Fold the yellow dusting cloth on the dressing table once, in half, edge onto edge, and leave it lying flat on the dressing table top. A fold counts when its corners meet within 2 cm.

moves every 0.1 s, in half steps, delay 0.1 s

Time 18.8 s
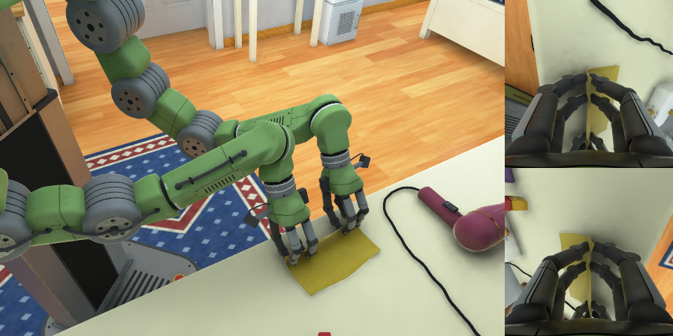C545 R526666356526588460452547574000t518494646i518509645m482507646r482491647e437626358 L556665376526588460548452426000t518506646i518491645m482493646r482507646e470640424

R493498512514500508500t500475501i500524502m500525501r500476501 L494500511515500510500t500525501i500476502m500476501r500525501
R492498514520500514500t500486500i500517501m500518501r500483501 L490500512520500514500t500515500i500483501m500483501r500518501
R490498512523500516500t500497500i500506500m500506500r500494500 L489498514523500516500t500504500i500494500m500494500r500506500
R489500514527500517500 L489500517527500517500t500499500
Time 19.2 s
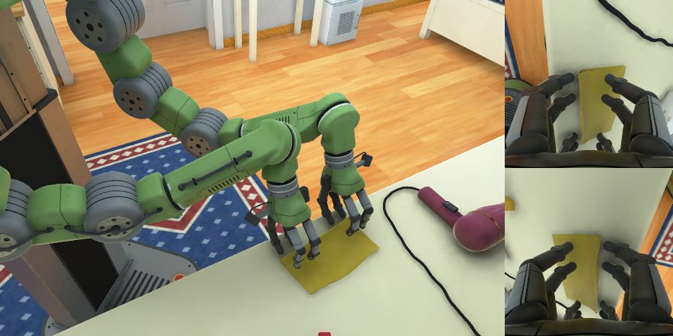C545 R524665358519594471449535579043t518470646i518530646m482530646r482470647e439624357 L555665378519594471551465422045t518531646i518470646m482471646r482530646e473637422

R489500517527500517500 L488500518527500517500i500501500r500499500
R489500517527500517500 L488500518526500519500
R490504515525500517500 L487504516525500517500
R492508514521500515500 L490508512521500515500
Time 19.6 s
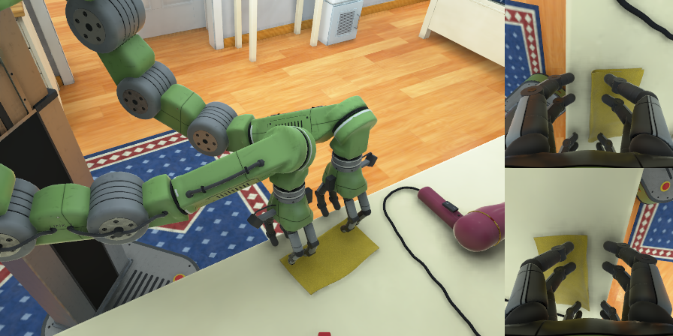C545 R522665362507599490446512583042t519471646i518529646m482529646r482470647e442621354 L552665382506599490555488417043t518530646i518471646m482470646r482529646e478630418

R492512509515500510500 L492510509515500510500
R495512503509500505500 L495510506509500505500
R495502503 L493500505
R496486505 L495486506t500497499i500505499m500505499r500495499
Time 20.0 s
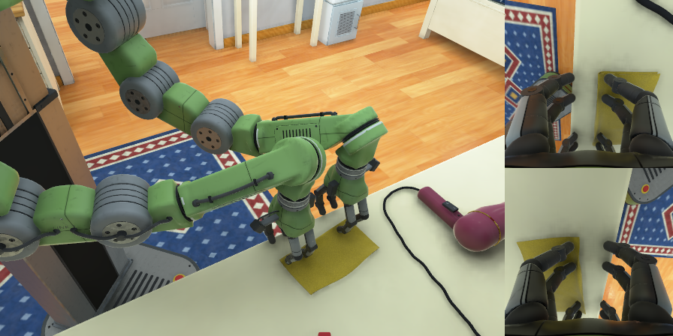C545 R521667363500600500446500584042t519471646i518529646m482529646r482470647e445621352 L551668383500600500555500416043t518530646i518471646m482470646r482529646e481625415

R494464508494500498500 L492464509495500496500t500492498i500512497m500511497r500488497
R493442512489500494500 L491442511489500494500t500500501i500499500m500500501r500501500
R490424515485500490500 L490422515485500490500t500503501
R489418517482500488500 L488418518483502489500m500494502
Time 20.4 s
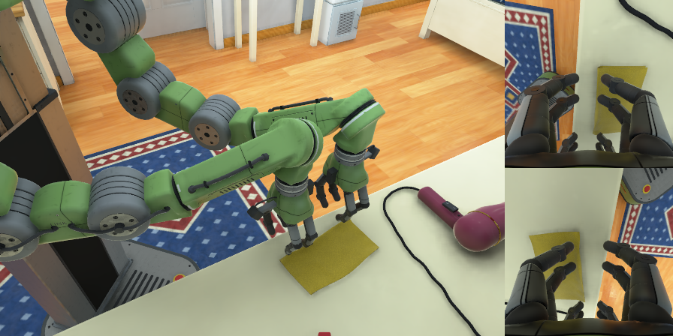C545 R520658365504600495446506584042t519471646i518529646m482529646r482470647e444617353 L551658384504600495555493417035t518526646i518476645m482475646r482524645e480623416

R487430516482500491500 L488430518485502490500i500497501
R489448514485500493500 L490448515485500493500
R495472509491500495500 L494472511
R499492504
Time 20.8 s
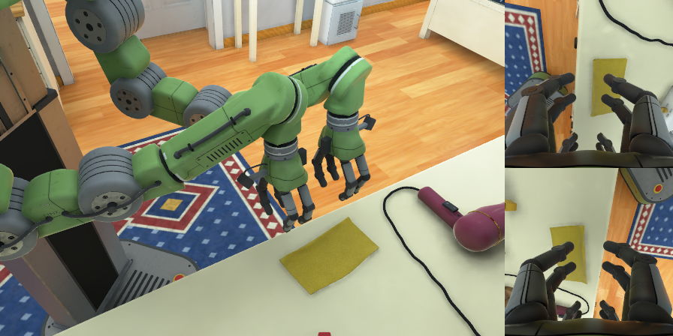C545 R518644367511598484447519582042t519471646i518529646m482529646r482470647e441610357 L549644387511598483554480418043t518529646i518471647m482471647r482529646e477621421

L497502503500500500500
hold
hold
hold
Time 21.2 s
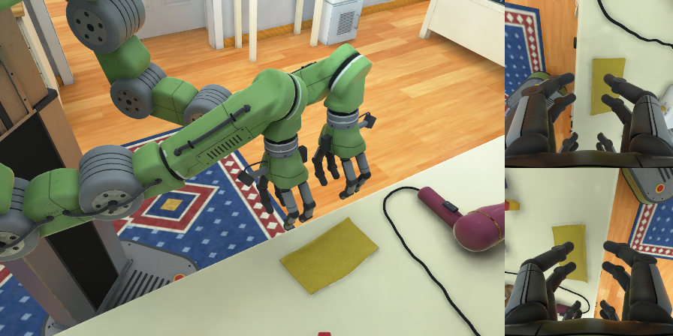C545 R519643367511598483447520582042t519471646i518529646m482529646r482470647e441609358 L549644387511598483553480418043t518529646i518471647m482471647r482529646e476620421

hold
hold
R497502503
R497502503
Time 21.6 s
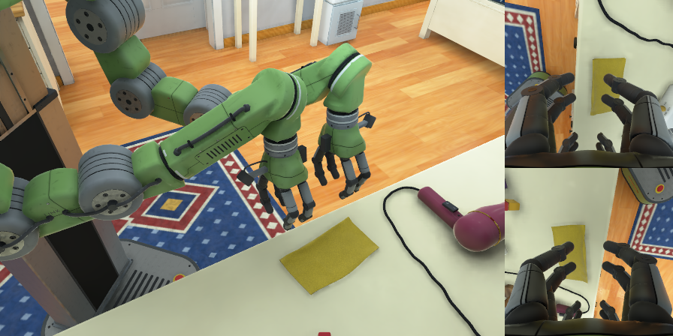C545 R518643367511598483447520582042t519471646i518529646m482529646r482470647e441609358 L549644387511598483553480418043t518529646i518471647m482471647r482529646e476620421

hold
hold
hold
hold
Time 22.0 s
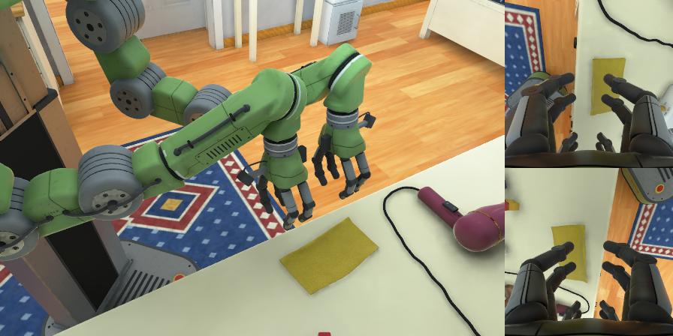C545 R518644367511598483447520582042t519471646i518529646m482529646r482470647e441609358 L549644387511598483553480418043t518529646i518471647m482471647r482529646e476620421

hold
hold
hold
hold
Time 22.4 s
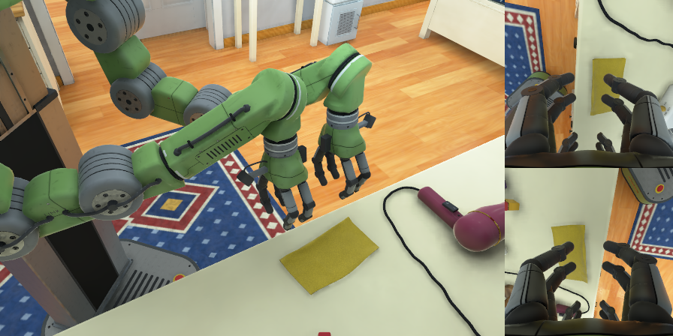C545 R518644367511598483447520582042t519471646i518529646m482529646r482470647e441609358 L549644387511598483553480418043t518529646i518471647m482471647r482529646e476620421

hold
hold
hold
hold
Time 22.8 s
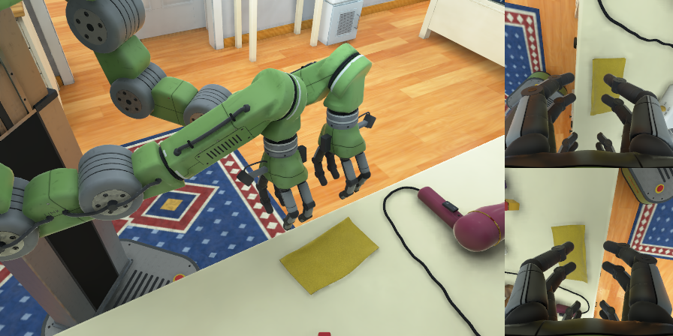C545 R518644367511598483447520582042t519471646i518529646m482529646r482470647e441609358 L549644387511598483553480418043t518529646i518471647m482471647r482529646e476620421

hold
hold
